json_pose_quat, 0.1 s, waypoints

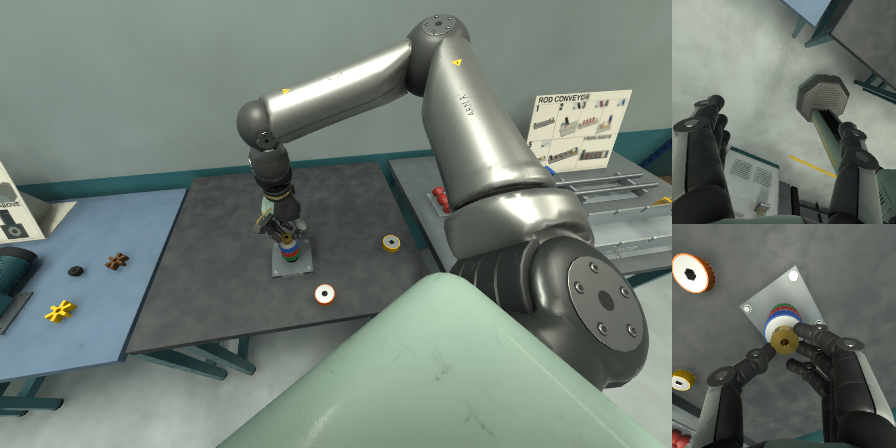R 493 -161 114, 1 0 -100, 83 56 0, 20, tips 0 -18 144, 23 20 147, 0 20 147, -23 8 144. L 344 443 354, 0 0 -100, 0 -100 0, 126, tips 0 76 145, 23 -74 147, 0 -74 147, -23 -74 147. Base. Head -36 50. Camera 117 -45 601, 52 -38 -77, -59 -81 0
{"right": {"position": [0.493, -0.161, 0.114], "rotation": [0.003, 0.467, 0.884, 0.001], "gripper": 0.020, "thumb": [0.000, -0.018, 0.144], "index": [0.023, 0.020, 0.147], "middle": [0.000, 0.020, 0.147], "ring": [-0.023, 0.008, 0.144]}, "left": {"position": [0.344, 0.443, 0.354], "rotation": [0.001, 1.000, 0.000, -0.001], "gripper": 0.126, "thumb": [0.000, 0.076, 0.145], "index": [0.023, -0.074, 0.147], "middle": [0.000, -0.074, 0.147], "ring": [-0.023, -0.074, 0.147]}, "base": [0.000, 0.000, 0.000], "head": [-0.630, 0.873]}

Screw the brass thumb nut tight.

{"right": {"position": [0.487, -0.162, 0.113], "rotation": [0.001, 0.669, 0.744, 0.001], "gripper": 0.006, "thumb": [0.000, -0.005, 0.138], "index": [0.023, 0.007, 0.143], "middle": [0.000, 0.009, 0.143], "ring": [-0.023, 0.009, 0.144]}, "left": {"position": [0.344, 0.444, 0.353], "rotation": [0.001, 1.000, 0.000, 0.000]}, "base": [0.000, 0.000, 0.001], "head": [-0.622, 0.873]}
